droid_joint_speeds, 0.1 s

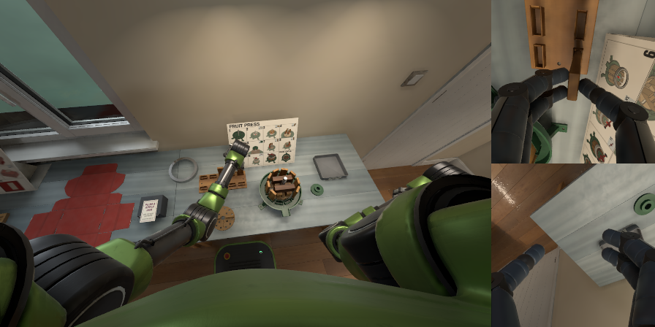R joints 67 12 118 -25 -95 -135, 245 -674 312, 15 -8 -98, 47 88 0, 65, tips 0 -42 145, 12 41 147, -12 40 147. L joints -28 21 72 -18 -63 -147, 586 -24 120, -9 0 -100, 100 1 -9, 10, tips 0 14 146, 12 -13 147, -12 -12 147. Torso joints 740. Base. Head -6 59. Camera 101 -9 950, 51 -5 -86, -10 -99 0

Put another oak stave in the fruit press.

[0.00, 0.00, 0.00, 0.00, 0.00, 0.00, 0.48, 0.000, 0.000, 0.000, 0.000, 0.000, 0.000, 0.000, 0.000, 0.000, 0.00, 0.01, 0.04, 0.01, -0.04, -0.02, 1.00, 0.000, -0.084, -0.026, 0.000, 0.032, -0.026, 0.000, 0.058, -0.025, 0.000, 0.000, 0.000, 0.00, 0.00, 0.00]
